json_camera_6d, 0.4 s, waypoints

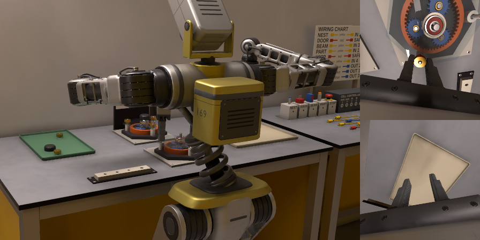R 258 -77 1899, -4 97 25, -94 -12 33, 40. L -66 58 1736, -5 97 25, 13 25 -96, 24. Base. Camera 1409, 4 -97 -25
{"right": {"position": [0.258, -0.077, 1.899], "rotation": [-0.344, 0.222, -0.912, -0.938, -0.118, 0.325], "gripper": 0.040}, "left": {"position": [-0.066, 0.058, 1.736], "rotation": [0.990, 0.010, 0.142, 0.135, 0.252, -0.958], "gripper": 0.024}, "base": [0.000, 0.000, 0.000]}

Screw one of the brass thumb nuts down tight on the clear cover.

{"right": {"position": [0.258, -0.078, 1.899], "rotation": [-0.344, 0.222, -0.912, -0.938, -0.118, 0.325], "gripper": 0.040}, "left": {"position": [-0.066, 0.058, 1.736], "rotation": [0.997, 0.061, -0.056, -0.069, 0.246, -0.967], "gripper": 0.000}, "base": [0.000, 0.000, 0.000]}
